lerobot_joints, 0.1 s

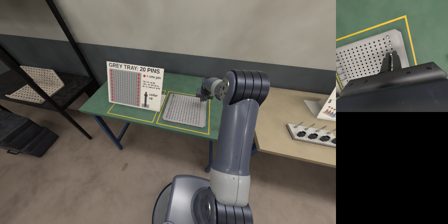R joints -8 49 69 -4 41 11, 677 81 69, 37 0 -93, 1 -100 0, 7. Torso joints 493. Base. Camera 16 173 665, 62 16 -77, 25 -97 0
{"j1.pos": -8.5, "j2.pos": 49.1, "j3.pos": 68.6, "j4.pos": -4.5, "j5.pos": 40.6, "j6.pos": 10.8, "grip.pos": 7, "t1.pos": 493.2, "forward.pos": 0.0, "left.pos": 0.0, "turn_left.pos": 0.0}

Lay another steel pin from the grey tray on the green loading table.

{"j1.pos": -8.4, "j2.pos": 49.1, "j3.pos": 68.2, "j4.pos": -4.5, "j5.pos": 41.5, "j6.pos": 10.6, "grip.pos": 5, "t1.pos": 493.3, "forward.pos": 0.0, "left.pos": -0.2, "turn_left.pos": 0.0}
